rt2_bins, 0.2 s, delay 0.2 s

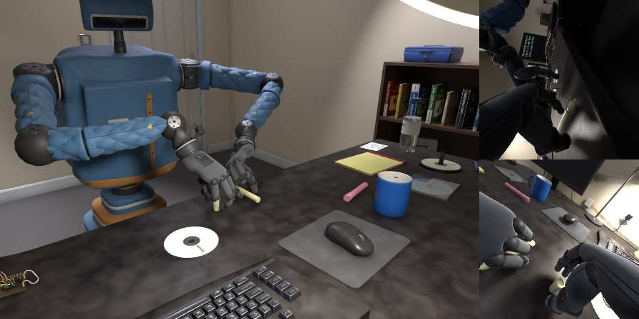R 601 42 29, -4 11 -99, 96 27 0, 46, tips 17 16 124, 26 78 124, 6 78 124, -13 40 67. L 591 151 19, 71 -3 -70, -16 97 -20, 22, tips 15 -20 123, 26 -73 125, 6 -44 75, -13 -40 67. Camera 1236 -378 407, -74 58 -33, 62 79 -1

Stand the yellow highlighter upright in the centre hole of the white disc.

0 128 128 128 128 128 128 166 128 129 128 128 128 128 128 127 128 128 128 128 128 128 128 128 128 128 216 128 128 128 128 129 128 128 128 128 128 128 128
